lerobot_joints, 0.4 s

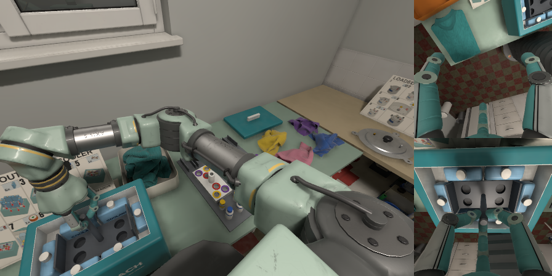R joints 81 3 -79 87 -137 121 -9, 454 75 266, -8 4 -100, -63 -78 2, 9, tips 0 -12 145, 12 7 145, -11 6 145. L joints -14 133 16 86 -85 111 -118, 412 466 541, 0 0 -100, 0 -100 0, 142, tips 0 82 147, 71 -41 147, -71 -41 147. Torso joints 489. Base. Head -38 41. Camera 93 -49 732, 59 -47 -66, -62 -79 0
{"right_j1.pos": 80.7, "right_j2.pos": 2.9, "right_j3.pos": -78.9, "right_j4.pos": 87.2, "right_j5.pos": -137.1, "right_j6.pos": 121.4, "right_j7.pos": -9.5, "right_grip.pos": 7, "right_thumb_x.pos": 0.0, "right_thumb_y.pos": -11.9, "right_thumb_z.pos": 145.3, "right_index_x.pos": 12.0, "right_index_y.pos": 7.2, "right_index_z.pos": 145.2, "right_middle_x.pos": -10.7, "right_middle_y.pos": 6.1, "right_middle_z.pos": 145.5, "left_j1.pos": -13.7, "left_j2.pos": 132.7, "left_j3.pos": 16.4, "left_j4.pos": 85.7, "left_j5.pos": -84.9, "left_j6.pos": 111.3, "left_j7.pos": -118.3, "left_grip.pos": 100, "left_thumb_x.pos": 0.0, "left_thumb_y.pos": 82.0, "left_thumb_z.pos": 146.6, "left_index_x.pos": 71.1, "left_index_y.pos": -41.0, "left_index_z.pos": 146.5, "left_middle_x.pos": -71.1, "left_middle_y.pos": -41.0, "left_middle_z.pos": 146.5, "t1.pos": 488.7, "forward.pos": 0.0, "left.pos": 0.0, "turn_left.pos": 0.0, "pan.pos": -38.1, "tilt.pos": 41.2}

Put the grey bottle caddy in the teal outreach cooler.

{"right_j1.pos": 78.8, "right_j2.pos": 3.6, "right_j3.pos": -79.9, "right_j4.pos": 86.5, "right_j5.pos": -137.8, "right_j6.pos": 119.3, "right_j7.pos": -9.6, "right_grip.pos": 4, "right_thumb_x.pos": 0.0, "right_thumb_y.pos": 5.7, "right_thumb_z.pos": 134.6, "right_index_x.pos": -12.0, "right_index_y.pos": -6.7, "right_index_z.pos": 127.3, "right_middle_x.pos": 13.2, "right_middle_y.pos": -6.1, "right_middle_z.pos": 128.5, "left_j1.pos": -13.6, "left_j2.pos": 132.7, "left_j3.pos": 16.4, "left_j4.pos": 85.8, "left_j5.pos": -84.9, "left_j6.pos": 111.3, "left_j7.pos": -118.3, "left_grip.pos": 100, "left_thumb_x.pos": 0.0, "left_thumb_y.pos": 82.0, "left_thumb_z.pos": 146.6, "left_index_x.pos": 71.1, "left_index_y.pos": -41.0, "left_index_z.pos": 146.5, "left_middle_x.pos": -71.1, "left_middle_y.pos": -41.0, "left_middle_z.pos": 146.5, "t1.pos": 488.8, "forward.pos": -0.1, "left.pos": -0.2, "turn_left.pos": 0.0, "pan.pos": -37.9, "tilt.pos": 41.2}
